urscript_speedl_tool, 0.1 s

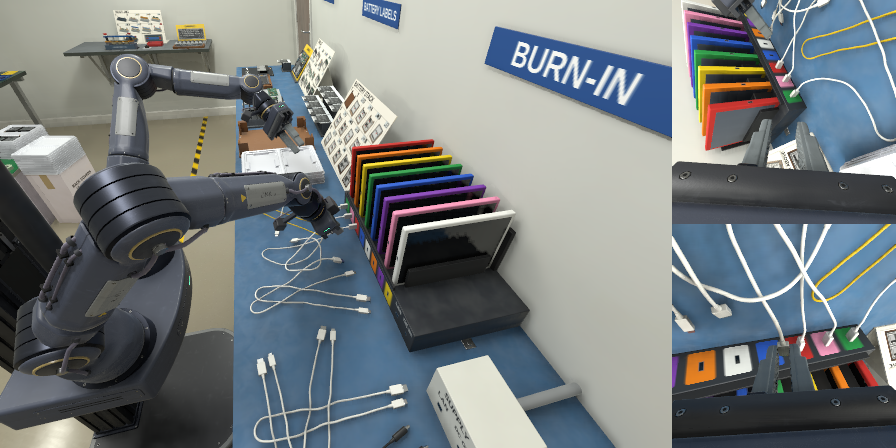R 10 529 623, 44 80 41, -41 -23 88, 11. L -112 419 877, 64 58 -51, -46 82 35, 26. Base. Camera 607, 1 64 77, 100 -1 0

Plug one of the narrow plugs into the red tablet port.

speedl(in_tool([-0.025, 0.082, -0.007, -0.49, -0.02, 0.49]), a=5) # right
rq_move(238) # right
speedl(in_tool([0.000, 0.000, 0.000, 0.00, 0.00, 0.00]), a=5) # left
rq_move(194) # left
set_base([0.000, 0.000, 0.00])
